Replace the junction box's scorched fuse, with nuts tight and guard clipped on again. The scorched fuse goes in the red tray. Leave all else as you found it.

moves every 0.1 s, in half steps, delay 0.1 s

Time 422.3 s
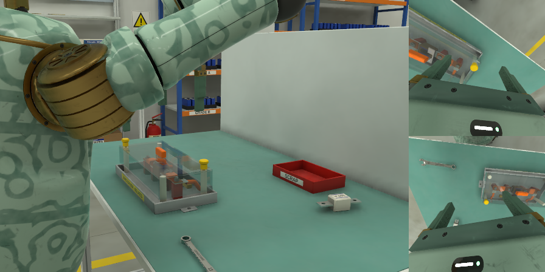C513 R486531466500600499429501571110e527477406 L434558538500600500428500570110e362518540

hold
B501503498
B503512492
R498500501 L498500501 B507523485
B510534478
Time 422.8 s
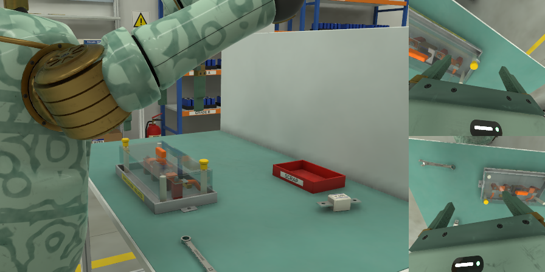C513 R486531468500600500430501572110e526477407 L434558540500600501430500571110e362518543

B513543472
B516550466
B518556463
B519560461
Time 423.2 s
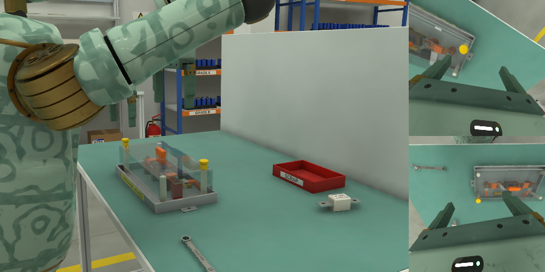C513 R481532481500600499438501579110e514477417 L437558559500600500438500578110e367518570

B519560460
B518559461
B517555464
R501498498 B516549468
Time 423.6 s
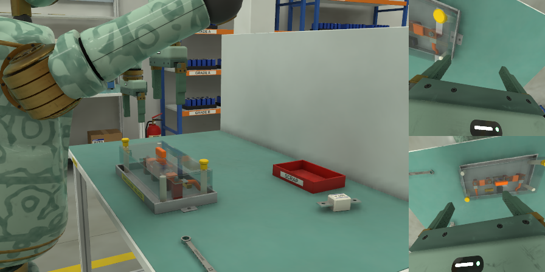C513 R477532496500600499448501586110e502477428 L443558578500600500447500585110e374518597

B513541473
L501498496 B509531479
B506520487
B503509494
